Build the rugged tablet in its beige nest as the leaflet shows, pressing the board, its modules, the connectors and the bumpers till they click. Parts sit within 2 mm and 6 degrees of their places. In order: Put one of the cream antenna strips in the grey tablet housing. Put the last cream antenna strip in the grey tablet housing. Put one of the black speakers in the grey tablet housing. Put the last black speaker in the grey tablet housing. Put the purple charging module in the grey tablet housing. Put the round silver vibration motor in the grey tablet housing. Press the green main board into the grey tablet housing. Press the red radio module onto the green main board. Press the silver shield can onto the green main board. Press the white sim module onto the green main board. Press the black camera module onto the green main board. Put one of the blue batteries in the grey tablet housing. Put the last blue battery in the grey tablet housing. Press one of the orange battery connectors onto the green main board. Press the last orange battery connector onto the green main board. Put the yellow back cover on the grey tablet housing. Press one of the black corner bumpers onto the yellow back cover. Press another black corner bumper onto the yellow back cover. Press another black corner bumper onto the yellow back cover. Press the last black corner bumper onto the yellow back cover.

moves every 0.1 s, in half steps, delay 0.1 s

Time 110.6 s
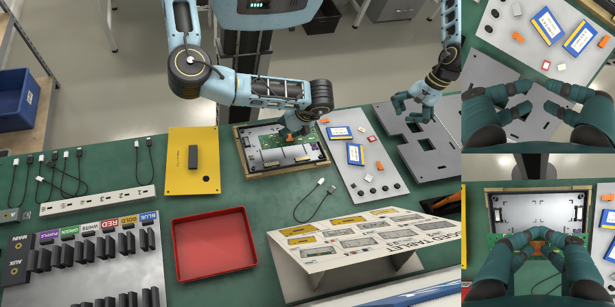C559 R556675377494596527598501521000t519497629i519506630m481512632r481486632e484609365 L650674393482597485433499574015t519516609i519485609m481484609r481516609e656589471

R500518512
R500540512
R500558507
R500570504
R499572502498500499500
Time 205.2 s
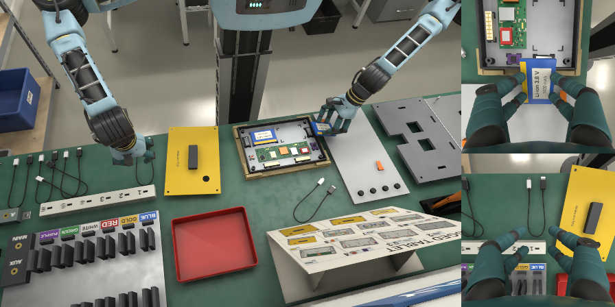C559 R444674349494597524598500522031t519476631i519524631m481524631r481476631e413593399 L595692396469595492479501598036t519525631i519473631m481474631r481525631e657597444

L499482502i500528489m500528489r500473489
Lt500481494i500530489m500529489r500472489
Lt500480493i500531488m500531488r500470488
Lt500479493i500532487m500532487r500469487
Lt500478492i500533486m500533486r500468486
hold
L495498501501500498500
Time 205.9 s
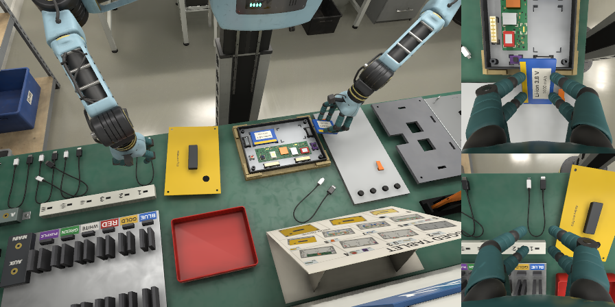C559 R444674349494597524597500522031t519476631i519524631m481524631r481476631e413593398 L595689396469595493479501598036t519525631i519473631m481473631r481525631e657596446

L486494501502500497500
L468492500503500490500e494502459
L447494499503500483500e484508428
L430496496503500479500e472518405
L420498497505500475500
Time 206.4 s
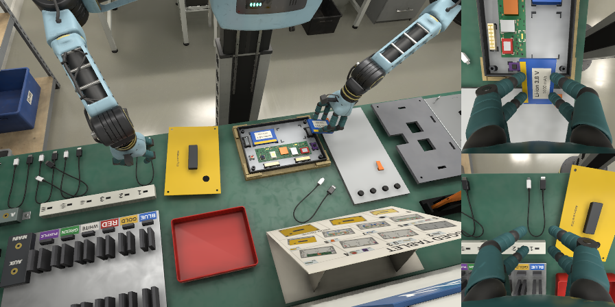C559 R444673349494597524597500522031t519476631i519524631m481524631r481476631e413593398 L589689395475597494479500598036t519525631i519473631m481474631r481525631e656597440

L416496497505500475500
L413498498505500475500
L419504496505500475500
L423514497504500477500
L441524498504500481500t500479492
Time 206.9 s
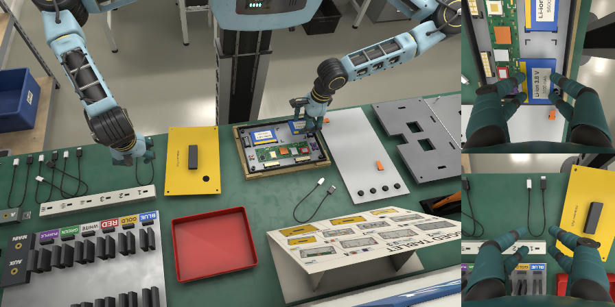C559 R444674348494597524597500522031t519476631i519524631m481524631r481476631e413593399 L572689394493600499479500598035t519525630i519473631m481474631r481525631e645603416

L464534502
L485532503
L498522503
hold
hold
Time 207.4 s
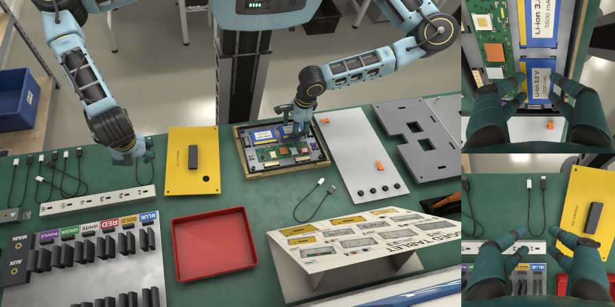C559 R444674349494597524597500522031t519476631i519524631m481524631r481476631e413593399 L566695394500600500479500598035t519525630i519473631m481473631r481525631e635609407

hold
Lt500478492i500534485m500534485r500467486
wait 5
L501502503498500499500
L502506504
L502510504
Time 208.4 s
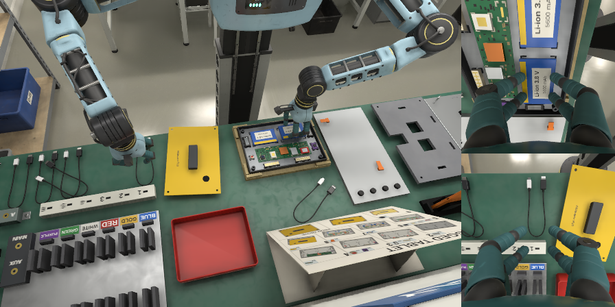C559 R444674348494597524597500522031t519476631i519524631m481524631r481476631e413593399 L566695394500600500479500598036t519525630i519473631m481473631r481525631e635609407

L502508504
L501508503499500502500
L501508503
L501508503
L502506501
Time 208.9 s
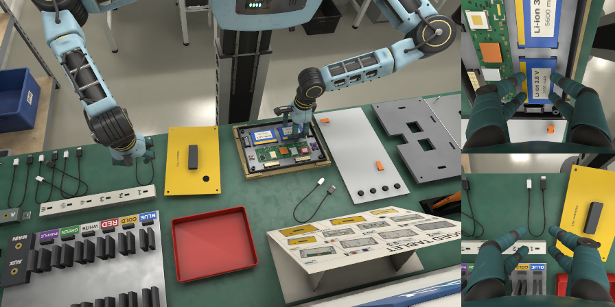C559 R444674348494597524597500522031t519476631i519524631m481524631r481476631e413593399 L566697394500600499479501598036t519525630i519473631m481473631r481525631e634610407

hold
hold
L501500503
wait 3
L501498503
hold
Lt500486495i500525491m500524491r500477491
Lt500501500i500505499m500505499r500496499
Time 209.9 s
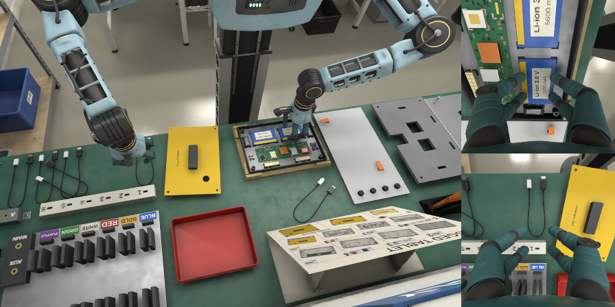C559 R444674348494597524597500522031t519476631i519524631m481524631r481476631e413593399 L566698394500600499479501598036t519525630i519473631m481474631r481525631e634611407

L502498501t500511500i500491500m500490500r500511500
Lt500513501i500488500m500488500r500513500
Li500487500m500487500r500514500
Li500493500m500493500r500507500
Lt500501500i500498500m500498500r500502500
hold
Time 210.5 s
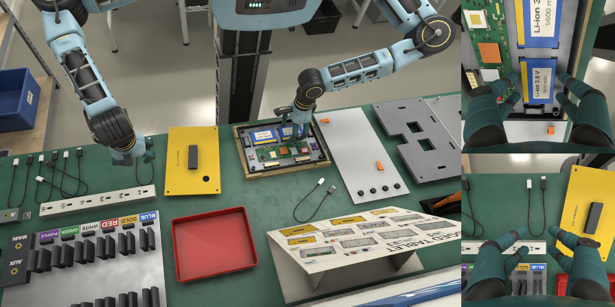C559 R444674349494597524597500522031t519476631i519524631m481524631r481476631e413593399 L566698394500600499479501598060t518538631i519462631m481462631r481538631e634611407

hold
hold
hold
L502500504
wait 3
L501484503
L502468501t500499500i500502500m500502500r500498500
L504444500500498500500i500501500m500501500r500499500
L514432496500492500500t500495500i500505500m500505500r500495500
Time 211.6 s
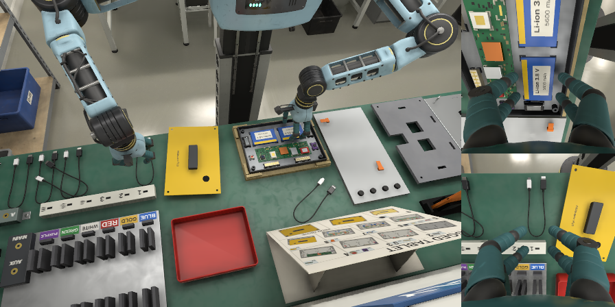C559 R444674348494597524597500522031t519476631i519524631m481524631r481476631e413593399 L566695394499600499479501598059t518538631i519463631m481463631r481538631e635610407

L542434483500478504500t500491499i500513499m500513499r500487499
L575448467499460506500t500496500i500504500m500504500r500496500
L601468455497446510500t500495500i500505500m500505500r500495500
L612486447495438509500t500496499i500506499m500506499r500494499
L617496446494434510500t500485496i500523494m500523494r500477494
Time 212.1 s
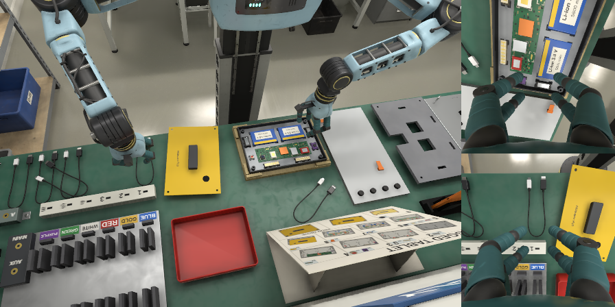C559 R444674349494597524598500522031t519476631i519524631m481524631r481476631e413593399 L576684389496600498460501592045t518531631i519470631m481470631r481530631e645602416

L617498446492434509500t500491500i500505500m500509500r500491500
L617498446493434508500t500498501i500502501m500502501r500498501
L617498446491434507500t500499502i500497503m500497503r500503503e523482555
L617500446490434506500t500495499i500509498m500508498r500492498e518482545
L618500444488434505500t500486495i500523491m500522491r500478491
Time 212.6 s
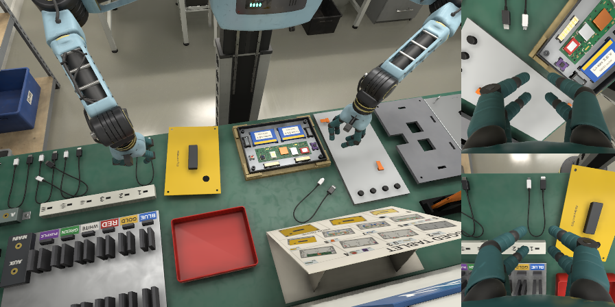C559 R444674349494597524598500522031t519476631i519524631m481524631r481476631e413593399 L603684376492599490419500559024t519521631i519480631m481481631r481519630e654598432

L617500446488434505500t500497500i500505499m500505499r500495499
L617498446489434503500t500504502i500493503m500492503r500508503
L616498445487434502500i500487505
L612502447488434500500
L599518454488442500500
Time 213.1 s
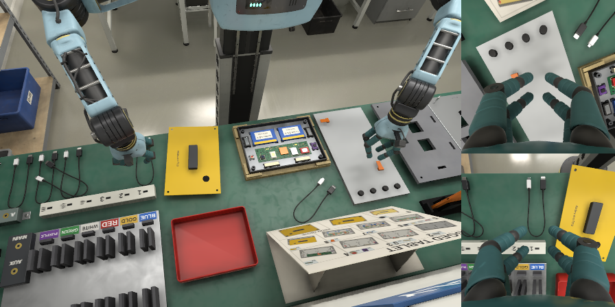C559 R444674349494597524597500522031t519476631i519524631m481524631r481476631e413593399 L628684364497598479401500514019t519518631i519484630m481483630r481517630e656596438

L578534462491454499500
L548546477494472499500
L524548491
L507536500
hold
